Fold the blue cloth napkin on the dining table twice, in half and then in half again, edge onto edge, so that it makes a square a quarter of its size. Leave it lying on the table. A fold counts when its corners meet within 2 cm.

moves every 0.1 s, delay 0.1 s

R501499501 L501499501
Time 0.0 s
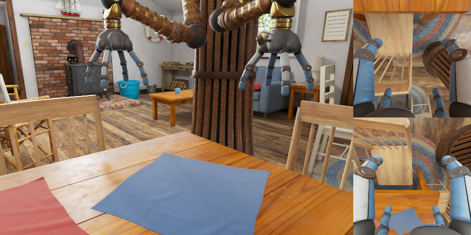C515 R443525483500600500599500488195t500390679i609500679m500609679r391500679e520482548 L583527461500600500401500512195t500610679i610500679m500390679r390500679e551463560

Li503500499r497500499
Li513500495r487500495
Li523500489r477500489
Li529500483r471500483
Li523500484r477500484
Li513500490r487500490
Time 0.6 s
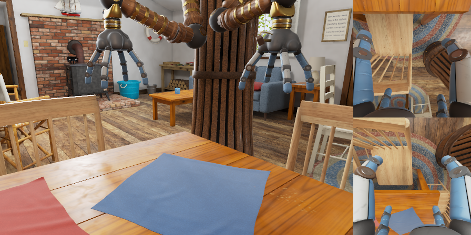C515 R443525483500600500599500488195t500390679i609500679m500609679r391500679e520481548 L583527461500600500401500512195t500610679i637500665m500390679r363500665e551463560

Li506500495r494500495
hold
hold
hold
hold
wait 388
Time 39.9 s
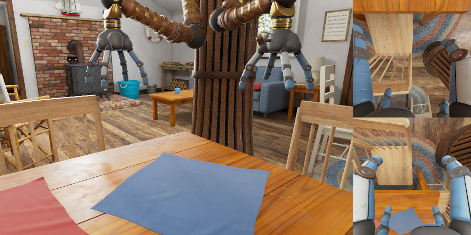C515 R443525483500600500599500488195t500390679i609500679m500609679r391500679e520481548 L583527461500600500401500512195t500610679i644500659m500390679r356500659e551463560

hold
hold
hold
hold
hold
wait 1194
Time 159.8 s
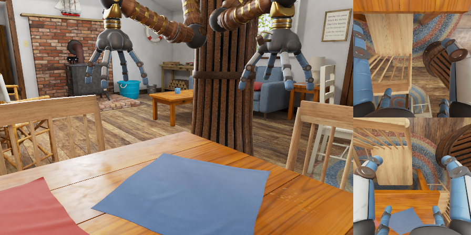C515 R443525483500600500599500488195t500390679i609500679m500609679r391500679e520481548 L583527461500600500401500512195t500610679i644500659m500390679r356500659e551463560

hold
hold
hold
hold
hold
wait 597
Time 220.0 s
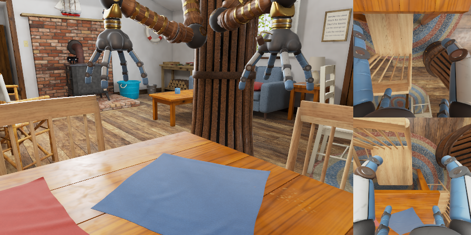C515 R443525483500600500599500488195t500390679i609500679m500609679r391500679e520481548 L583527461500600500401500512195t500610679i644500659m500390679r356500659e551463560

hold
hold
hold
hold
hold
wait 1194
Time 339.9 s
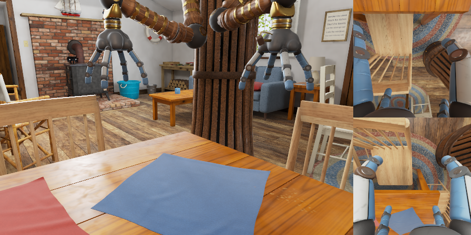C515 R443525483500600500599500488195t500390679i609500679m500609679r391500679e520481548 L583527461500600500401500512195t500610679i644500659m500390679r356500659e551463560

hold
hold
hold
hold
hold
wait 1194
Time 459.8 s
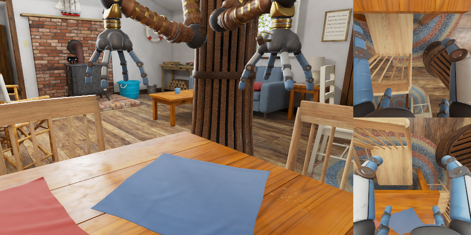C515 R443525483500600500599500488195t500390679i609500679m500609679r391500679e520481548 L583527461500600500401500512195t500610679i644500659m500390679r356500659e551463560

hold
hold
hold
hold
hold
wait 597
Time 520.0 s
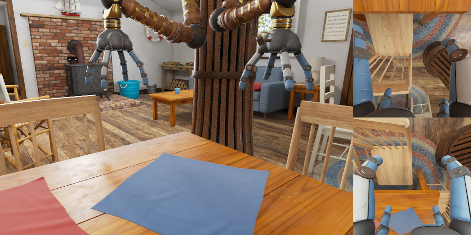C515 R443525483500600500599500488195t500390679i609500679m500609679r391500679e520481548 L583527461500600500401500512195t500610679i644500659m500390679r356500659e551463560

hold
hold
hold
hold
hold
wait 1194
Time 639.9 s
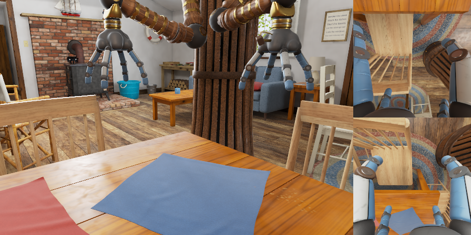C515 R443525483500600500599500488195t500390679i609500679m500609679r391500679e520481548 L583527461500600500401500512195t500610679i644500659m500390679r356500659e551463560

hold
hold
hold
hold
hold
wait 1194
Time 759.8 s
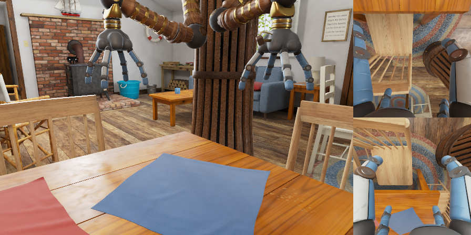C515 R443525483500600500599500488195t500390679i609500679m500609679r391500679e520481548 L583527461500600500401500512195t500610679i644500659m500390679r356500659e551463560

hold
hold
hold
hold
hold
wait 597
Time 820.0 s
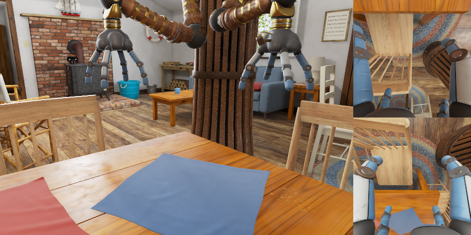C515 R443525483500600500599500488195t500390679i609500679m500609679r391500679e520481548 L583527461500600500401500512195t500610679i644500659m500390679r356500659e551463560

hold
hold
hold
hold
hold
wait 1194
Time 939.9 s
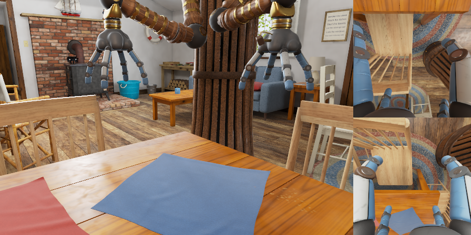C515 R443525483500600500599500488195t500390679i609500679m500609679r391500679e520481548 L583527461500600500401500512195t500610679i644500659m500390679r356500659e551463560

hold
hold
hold
hold
hold
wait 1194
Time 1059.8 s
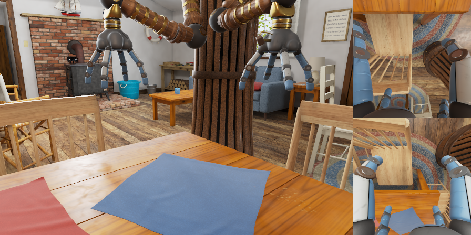C515 R443525483500600500599500488195t500390679i609500679m500609679r391500679e520481548 L583527461500600500401500512195t500610679i644500659m500390679r356500659e551463560

hold
hold
hold
hold
hold
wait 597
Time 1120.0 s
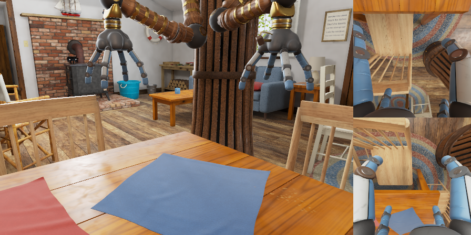C515 R443525483500600500599500488195t500390679i609500679m500609679r391500679e520481548 L583527461500600500401500512195t500610679i644500659m500390679r356500659e551463560

hold
hold
hold
hold
hold
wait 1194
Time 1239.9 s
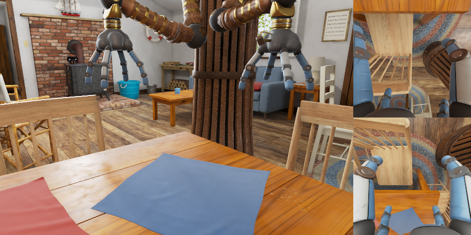C515 R443525483500600500599500488195t500390679i609500679m500609679r391500679e520481548 L583527461500600500401500512195t500610679i644500659m500390679r356500659e551463560

hold
hold
hold
hold
hold
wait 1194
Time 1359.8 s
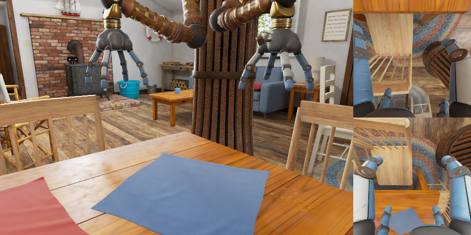C515 R443525483500600500599500488195t500390679i609500679m500609679r391500679e520481548 L583527461500600500401500512195t500610679i644500659m500390679r356500659e551463560

hold
hold
hold
hold
hold
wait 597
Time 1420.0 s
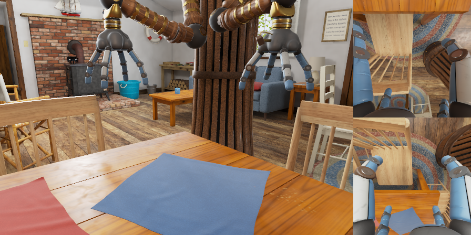C515 R443525483500600500599500488195t500390679i609500679m500609679r391500679e520481548 L583527461500600500401500512195t500610679i644500659m500390679r356500659e551463560

hold
hold
hold
hold
hold
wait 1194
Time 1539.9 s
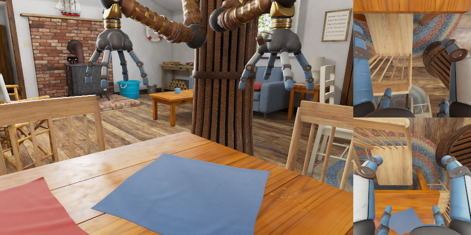C515 R443525483500600500599500488195t500390679i609500679m500609679r391500679e520481548 L583527461500600500401500512195t500610679i644500659m500390679r356500659e551463560

hold
hold
hold
hold
hold
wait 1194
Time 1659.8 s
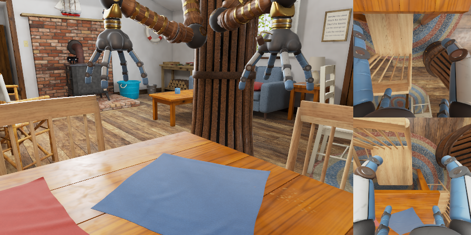C515 R443525483500600500599500488195t500390679i609500679m500609679r391500679e520481548 L583527461500600500401500512195t500610679i644500659m500390679r356500659e551463560

hold
hold
hold
hold
hold
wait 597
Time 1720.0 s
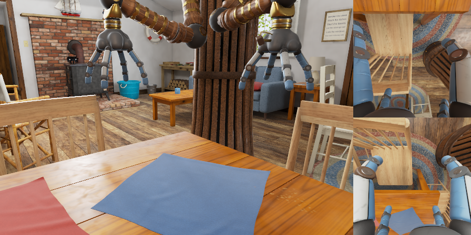C515 R443525483500600500599500488195t500390679i609500679m500609679r391500679e520481548 L583527461500600500401500512195t500610679i644500659m500390679r356500659e551463560

hold
hold
hold
hold
hold
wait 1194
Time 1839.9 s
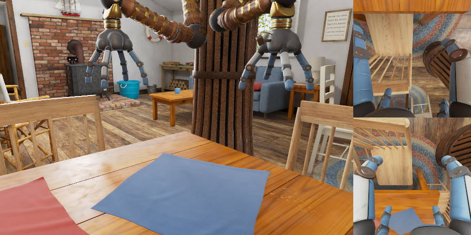C515 R443525483500600500599500488195t500390679i609500679m500609679r391500679e520481548 L583527461500600500401500512195t500610679i644500659m500390679r356500659e551463560

hold
hold
hold
hold
hold
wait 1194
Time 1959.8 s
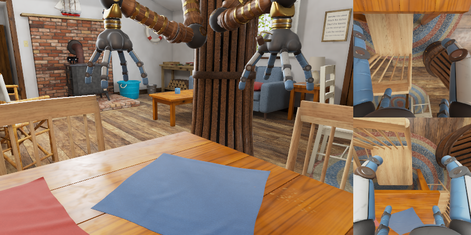C515 R443525483500600500599500488195t500390679i609500679m500609679r391500679e520481548 L583527461500600500401500512195t500610679i644500659m500390679r356500659e551463560

hold
hold
hold
hold
hold
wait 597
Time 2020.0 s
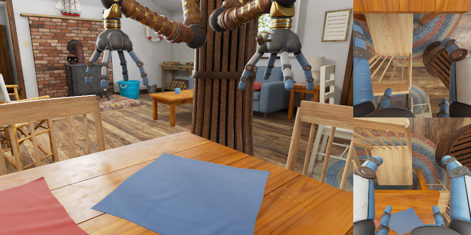C515 R443525483500600500599500488195t500390679i609500679m500609679r391500679e520481548 L583527461500600500401500512195t500610679i644500659m500390679r356500659e551463560

hold
hold
hold
hold
hold
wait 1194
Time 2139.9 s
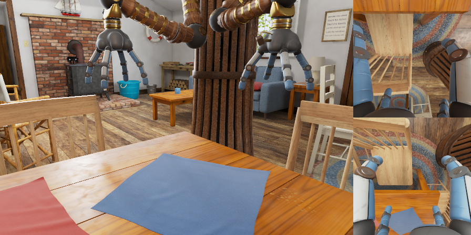C515 R443525483500600500599500488195t500390679i609500679m500609679r391500679e520481548 L583527461500600500401500512195t500610679i644500659m500390679r356500659e551463560

hold
hold
hold
hold
hold
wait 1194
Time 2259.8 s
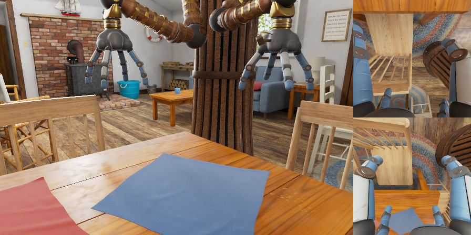C515 R443525483500600500599500488195t500390679i609500679m500609679r391500679e520481548 L583527461500600500401500512195t500610679i644500659m500390679r356500659e551463560

hold
hold
hold
hold
hold
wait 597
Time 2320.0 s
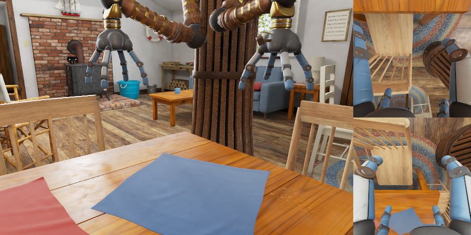C515 R443525483500600500599500488195t500390679i609500679m500609679r391500679e520481548 L583527461500600500401500512195t500610679i644500659m500390679r356500659e551463560

hold
hold
hold
hold
hold
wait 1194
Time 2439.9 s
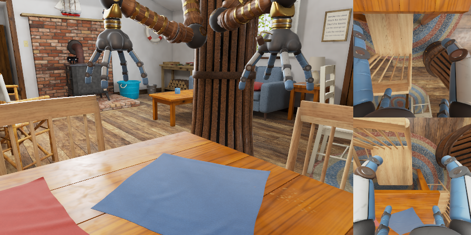C515 R443525483500600500599500488195t500390679i609500679m500609679r391500679e520481548 L583527461500600500401500512195t500610679i644500659m500390679r356500659e551463560

hold
hold
hold
hold
hold
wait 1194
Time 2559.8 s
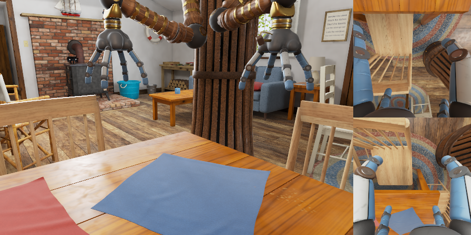C515 R443525483500600500599500488195t500390679i609500679m500609679r391500679e520481548 L583527461500600500401500512195t500610679i644500659m500390679r356500659e551463560

hold
hold
hold
hold
hold
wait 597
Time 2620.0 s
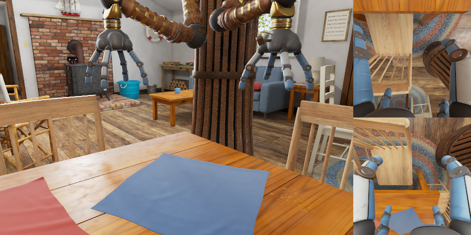C515 R443525483500600500599500488195t500390679i609500679m500609679r391500679e520481548 L583527461500600500401500512195t500610679i644500659m500390679r356500659e551463560

hold
hold
hold
hold
hold
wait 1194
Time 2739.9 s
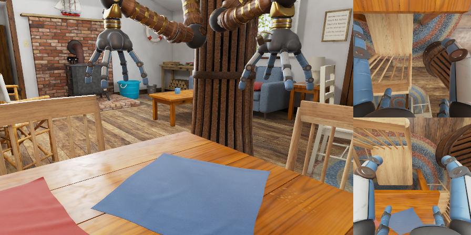C515 R443525483500600500599500488195t500390679i609500679m500609679r391500679e520481548 L583527461500600500401500512195t500610679i644500659m500390679r356500659e551463560

hold
hold
hold
hold
hold
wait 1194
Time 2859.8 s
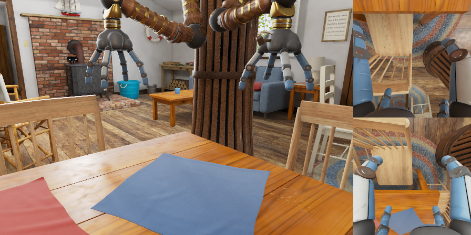C515 R443525483500600500599500488195t500390679i609500679m500609679r391500679e520481548 L583527461500600500401500512195t500610679i644500659m500390679r356500659e551463560

hold
hold
hold
hold
hold
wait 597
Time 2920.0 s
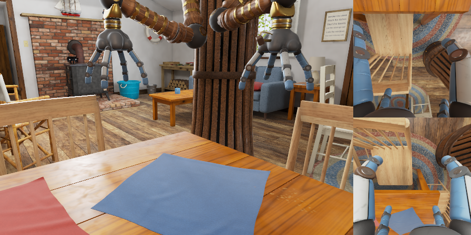C515 R443525483500600500599500488195t500390679i609500679m500609679r391500679e520481548 L583527461500600500401500512195t500610679i644500659m500390679r356500659e551463560

hold
hold
hold
hold
hold
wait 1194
